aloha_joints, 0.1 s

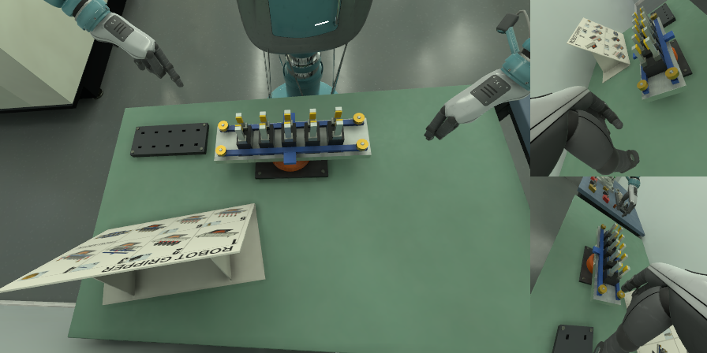R joints 121 85 -94 113 117 -73 -32, 423 -337 242, 1 0 -100, 50 87 0, 72, tips 15 -12 123, 15 106 124, 6 43 74. L joints 102 58 -88 89 110 -61 -33, 560 264 173, 0 0 -100, -50 86 0, 24, tips 16 -20 124, 15 -74 125, 6 -44 74. Torso joints 247. Base. Camera 850 -27 678, -36 -13 -92, -2 99 -13
[1.776, 1.010, -1.533, 1.552, 1.920, -1.073, -0.576, 0.25, 0.016, -0.020, 0.124, 0.015, -0.074, 0.125, 0.006, -0.044, 0.074, 2.118, 1.487, -1.643, 1.972, 2.049, -1.271, -0.558, 0.75, 0.015, -0.012, 0.123, 0.015, 0.106, 0.124, 0.006, 0.043, 0.074, 0.247, 0.000, 0.000, 0.000]

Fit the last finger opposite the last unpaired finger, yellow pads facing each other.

done
